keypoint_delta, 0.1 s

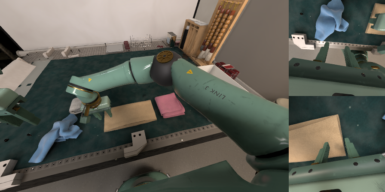R -201 444 242, 7 100 1, -97 7 -24, 44. L -364 276 131, 0 100 0, 100 0 9, 42. Base. Camera 1289, 0 76 65, 100 0 0

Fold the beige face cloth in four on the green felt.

R499514501501499501501500500 L497501501499499501500499497 B500500500
